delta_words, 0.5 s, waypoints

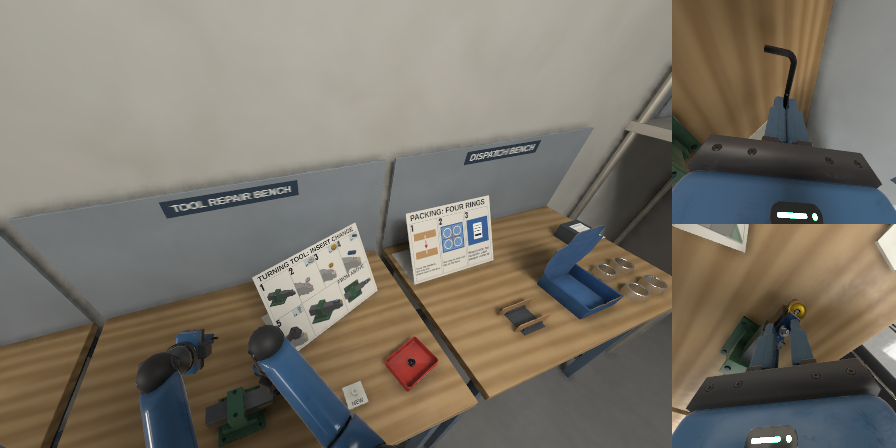R -149 766 277, 0 100 0, 94 0 -35, 21. L -374 724 379, -5 72 69, -6 -69 72, 6. Base. Camera 860, 0 62 79, 100 0 0

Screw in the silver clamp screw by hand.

R up 1 cw 6 close 11 L right 0 close 6 B500500500
